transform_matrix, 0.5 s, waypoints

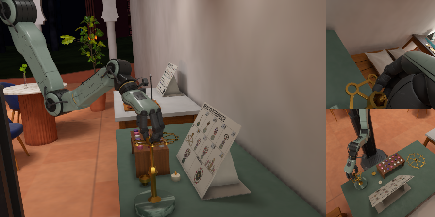R 531 -431 259, 4 -7 -100, 46 -89 8, 27, tips 20 30 148, 31 76 149, 8 76 147, -13 51 67. Camera 399 -1418 594, 17 96 -23, 98 -19 -5
matrix: 0.889 0.456 0.041 0.531 0.458 -0.886 -0.069 -0.431 0.005 0.080 -0.997 0.259; gripper: 0.027; thumb: 0.020 0.030 0.148; index: 0.031 0.076 0.149; middle: 0.008 0.076 0.147; ring: -0.013 0.051 0.067

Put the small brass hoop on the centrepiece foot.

matrix: 0.890 0.456 0.021 0.528 0.456 -0.889 -0.040 -0.430 0.000 0.045 -0.999 0.246; gripper: 0.012; thumb: 0.021 0.050 0.143; index: 0.029 0.068 0.147; middle: 0.008 0.071 0.147; ring: -0.013 0.050 0.068
